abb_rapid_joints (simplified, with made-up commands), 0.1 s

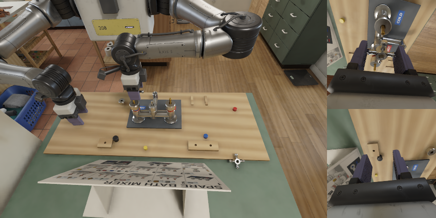R joints 78 32 -86 109 -100 92 -18, 475 -97 1010, 0 0 -100, -100 -8 0, 46. L joints 90 37 -94 128 87 -87 0, 384 112 1051, 0 0 -100, -100 1 0, 55. Torso joints 387. Base. Camera 816 253 1485, -62 -6 -78, -4 100 -5
T_ROB_R: MoveAbsJ [78.3,31.9,-85.6,108.9,-100.1,91.5,-18.1], v10, fine, tool0;
T_ROB_R: g_MoveTo 45.5;
T_ROB_L: MoveAbsJ [90.0,37.4,-94.0,128.1,87.4,-86.9,0.4], v10, fine, tool0;
T_ROB_L: g_MoveTo 55.3;
Set_torso [387.5];
Set_base [0.0,0.0,0.0];

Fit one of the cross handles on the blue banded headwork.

T_ROB_L: MoveAbsJ [89.2,34.8,-94.2,127.1,86.5,-86.7,2.0], v150, fine, tool0;
T_ROB_L: g_MoveTo 50.5;
Set_base [-0.1,0.0,0.0];
